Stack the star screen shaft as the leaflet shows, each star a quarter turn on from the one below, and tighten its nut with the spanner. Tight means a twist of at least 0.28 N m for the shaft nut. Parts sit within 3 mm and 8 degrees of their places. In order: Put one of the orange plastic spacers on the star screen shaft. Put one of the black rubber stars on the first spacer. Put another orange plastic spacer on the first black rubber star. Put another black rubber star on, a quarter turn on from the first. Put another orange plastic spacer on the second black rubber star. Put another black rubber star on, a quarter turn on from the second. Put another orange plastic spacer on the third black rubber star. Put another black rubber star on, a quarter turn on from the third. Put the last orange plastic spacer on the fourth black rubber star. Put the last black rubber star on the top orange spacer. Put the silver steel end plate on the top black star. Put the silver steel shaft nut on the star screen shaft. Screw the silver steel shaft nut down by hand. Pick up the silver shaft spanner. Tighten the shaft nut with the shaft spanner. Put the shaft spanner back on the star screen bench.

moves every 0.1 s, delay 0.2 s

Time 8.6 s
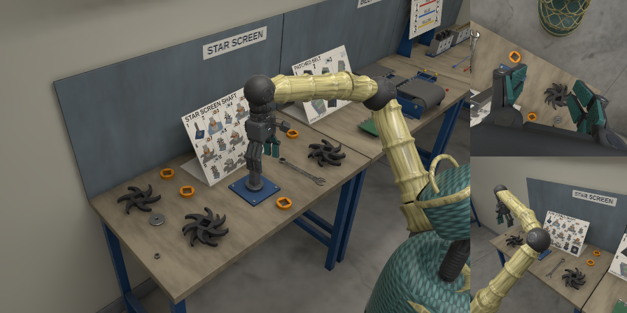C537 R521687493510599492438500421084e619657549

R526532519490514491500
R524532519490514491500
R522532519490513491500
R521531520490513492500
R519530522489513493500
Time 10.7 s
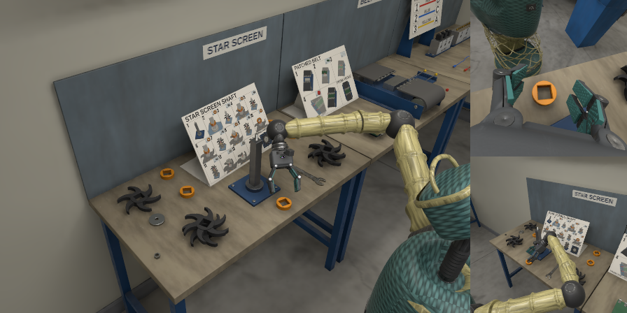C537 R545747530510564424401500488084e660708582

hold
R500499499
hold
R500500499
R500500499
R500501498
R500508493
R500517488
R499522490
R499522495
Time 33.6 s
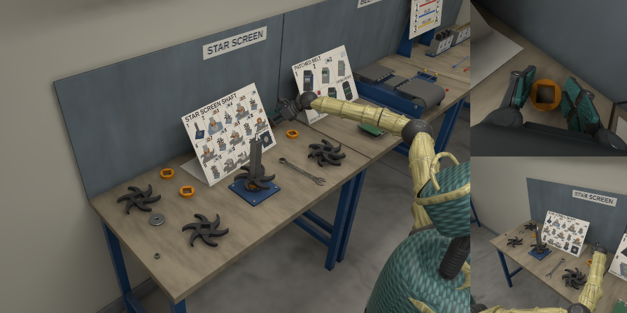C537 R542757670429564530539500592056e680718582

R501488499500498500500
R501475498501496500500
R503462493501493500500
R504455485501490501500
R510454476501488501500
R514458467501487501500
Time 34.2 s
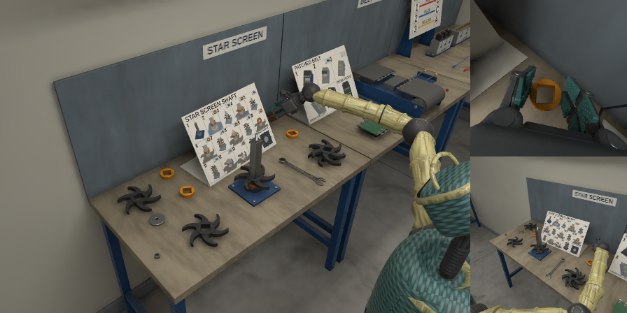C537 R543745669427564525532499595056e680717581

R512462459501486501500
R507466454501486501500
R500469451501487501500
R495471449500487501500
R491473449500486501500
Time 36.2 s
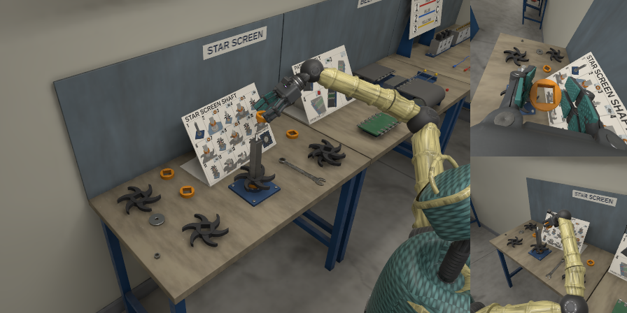C537 R524687568424555465454492588056e679701578

R488513465500496501500
R494526482
R499527495499499501500
R502519499
R502509499
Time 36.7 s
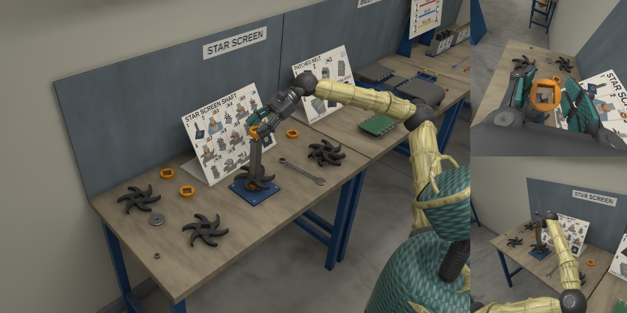C537 R518691550425554461449491586056e675699577

hold
hold
hold
R500503500
R500507500
R497507501
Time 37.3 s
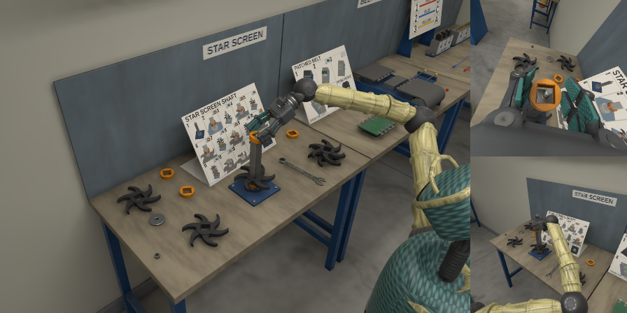C537 R518696550425553460448491585056e676701578

R494504501500500499500
R495504500500500495500
R496504499500500492500
R496507499500500491500
R497510499500500491500
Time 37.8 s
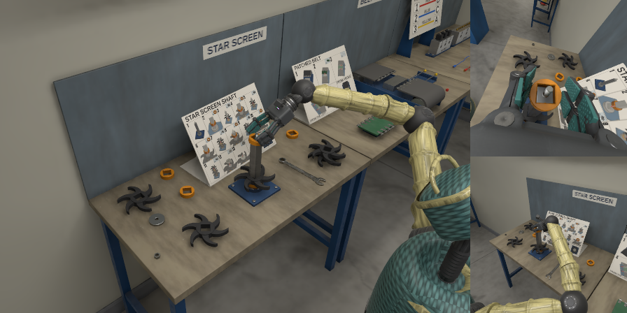C537 R517699550428556460448494585056e675701578

R498518499500500494500
R499527500
R500538499
R500546497
R499549498
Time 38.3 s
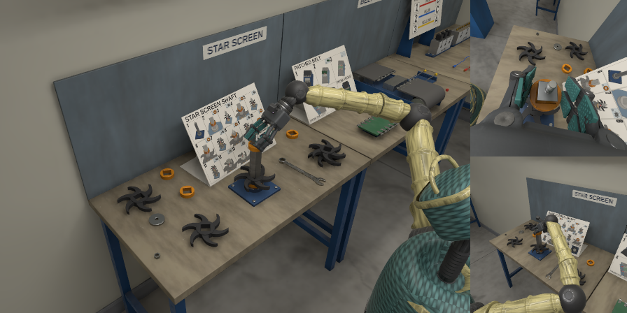C537 R517708550435565460448500585056e671699578

R498548499
R498544499
R499536499
R499522499
R499510499500500500518
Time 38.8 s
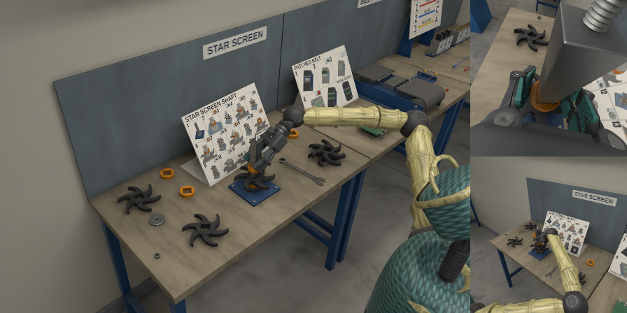C537 R517733550435565460448500585056e674708581

R499503499
hold
hold
hold
hold
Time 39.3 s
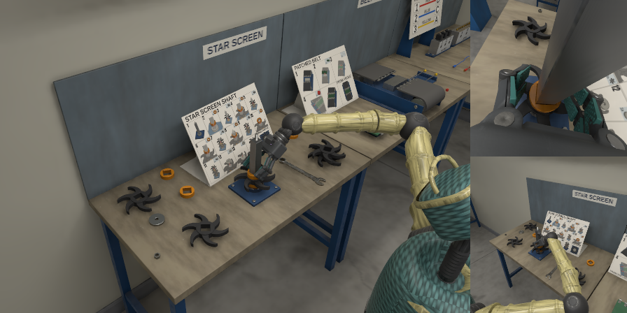C537 R516740550435565460448500585075e674710581

hold
R506492503
R513484507501500499500
R520471509503500496500
R521461510504499493500
R519452508505499492500
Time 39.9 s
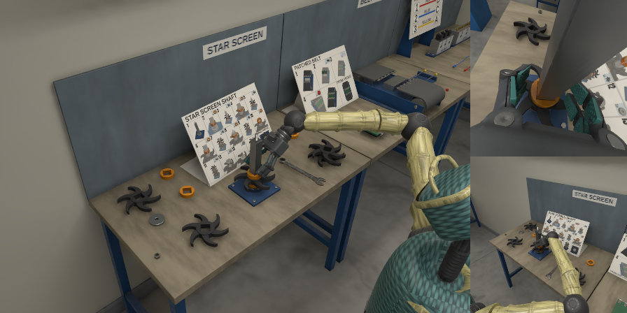C537 R519736552435565460448500585075e676710581

R517449506505500492500
R515447507505500492500
R513447508505499491460
R507448505505499491460
R498450501506499492460
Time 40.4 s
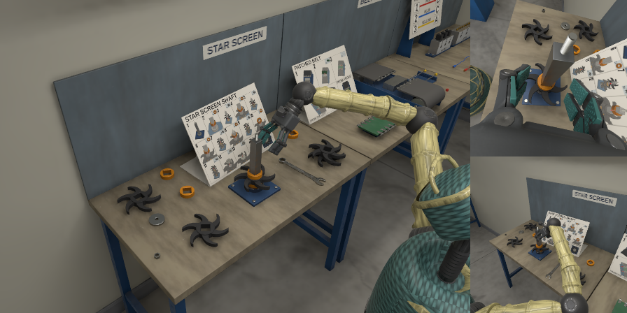C537 R530711557445576466447500585074e677700578

R481459495506499492477
R464472488506500491500
R452487483505500491500
R449498480505499492500
R450506481505499493500
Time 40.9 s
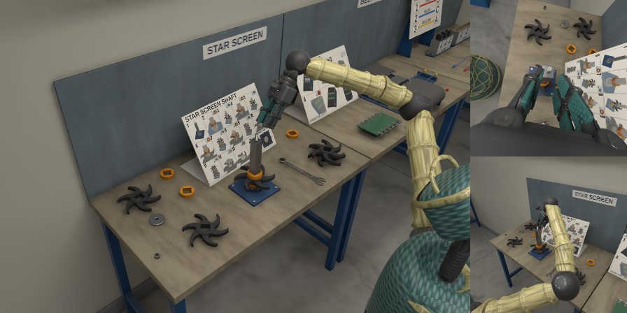C537 R524688557458586473446500584029e661680571

R452512481505499494500
R452514480505499494500
R451515479505500494500
R450517479505500494500e445487476
R452519480505499494500e446491475
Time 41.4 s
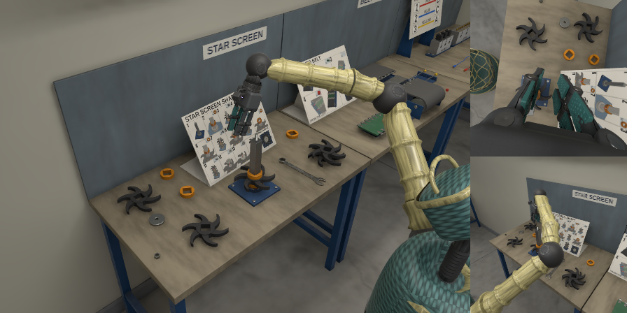C537 R498692546471594480444501583029e631667561

R453521483505499495500
R452522487504499495500
R452522488504499495500
R453524488504499496500
R454526488504498496500
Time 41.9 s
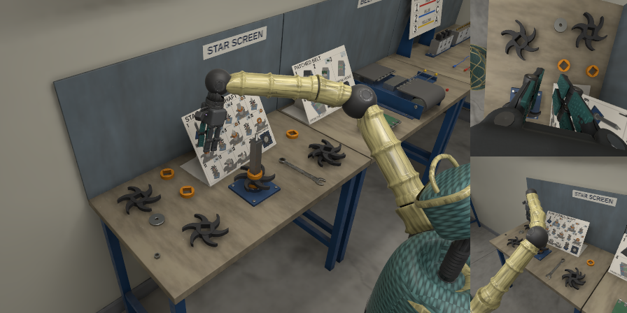C537 R471702537483598487443501582029e600664547

R455528491504499496500
R456531493504499497500
R458532494504499497500
R461536498504499497500
R461541501503498497500
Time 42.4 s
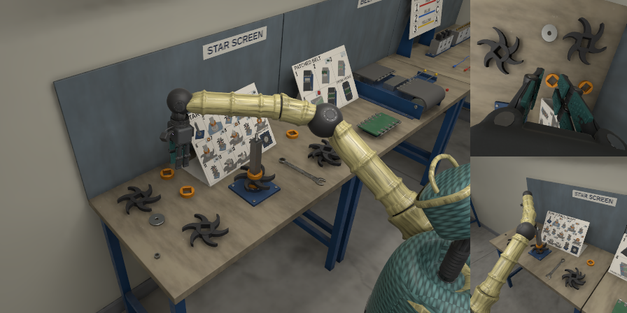C537 R446717531492599493441501581029e570674531

R464541504503498498500
R467540503503499498500
R477536502503499498500
R486535501
R494526502502500500500
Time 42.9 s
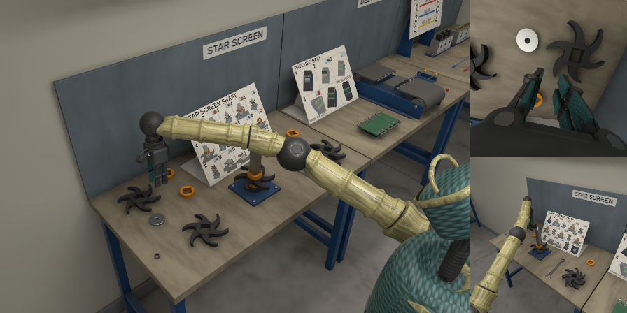C537 R426737531498600497439501579029e544697511

R498517501
R499509499
hold
hold
hold
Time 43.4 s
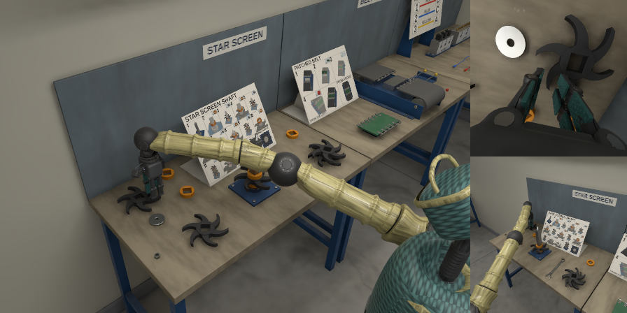C537 R422750531500600500438500579029e540705508

hold
hold
R500500501
R501500501
hold
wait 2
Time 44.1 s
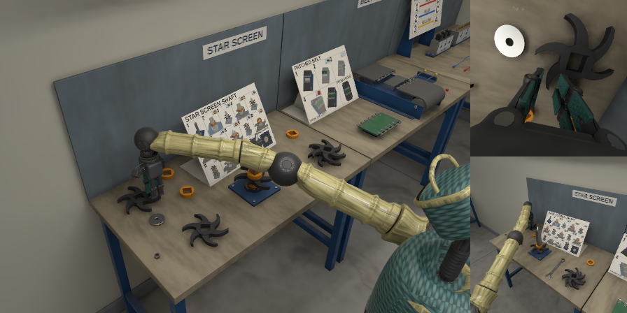C537 R422750532499600500438500579029e540705509

hold
R504503504
R508507508
R507515508
R504522504
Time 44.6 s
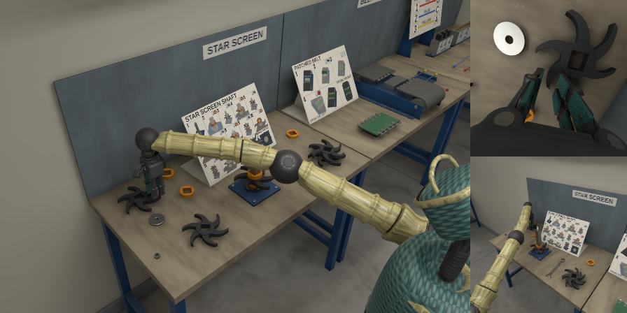C537 R424751533500600500439500579029e541705510

R502521501
R502514501
hold
hold
R500500499
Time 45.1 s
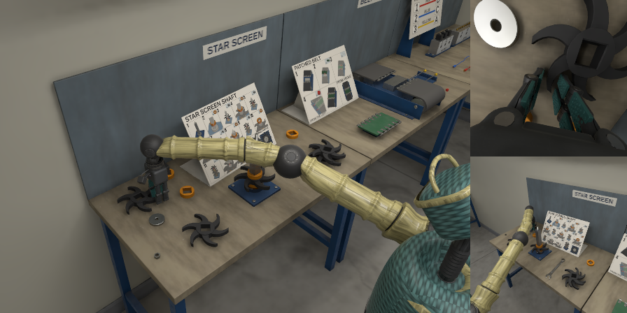C537 R426760535499600500438500579029e545705518

R500500499500500499472
hold
hold
hold
hold
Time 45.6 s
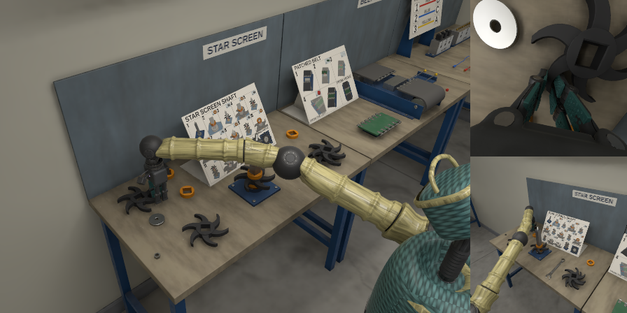C537 R425761535500600500439500579015e544706517

hold
hold
hold
R501489499500502501500
R504477497500505501500e506482500
R516466495500510501500e520465511
